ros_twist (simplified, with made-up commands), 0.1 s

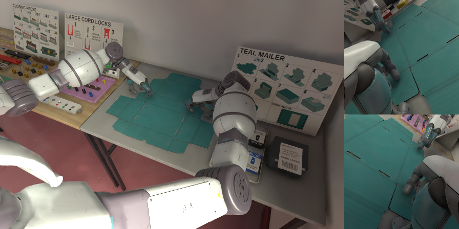R 759 -226 808, 1 9 -100, 0 100 9, 34, tips 22 21 138, 23 96 142, 8 54 93. L 765 102 808, 0 -10 -100, -1 100 -10, 33, tips 22 -22 138, 23 -96 142, 8 -54 93. Base. Camera 109 -414 1548, 59 30 -74, 42 -90 -3

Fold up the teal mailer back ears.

right_twist: {linear: {x: 0.000, y: 0.013, z: 0.006}, angular: {x: 0.00, y: 0.00, z: 0.00}}
right_gripper: {position: 0.035}
right_thumb: {thumb_x: 0.000, thumb_y: 0.000, thumb_z: 0.000}
right_index: {index_x: 0.000, index_y: 0.000, index_z: 0.000}
right_middle: {middle_x: 0.000, middle_y: 0.000, middle_z: 0.000}
left_twist: {linear: {x: -0.002, y: -0.008, z: 0.012}, angular: {x: 0.00, y: 0.00, z: 0.00}}
left_gripper: {position: 0.036}
left_thumb: {thumb_x: 0.000, thumb_y: 0.000, thumb_z: 0.000}
left_index: {index_x: 0.000, index_y: 0.000, index_z: 0.000}
left_middle: {middle_x: 0.000, middle_y: 0.000, middle_z: 0.000}
cmd_vel: {linear: {x: 0.000, y: 0.000}, angular: {z: 0.00}}
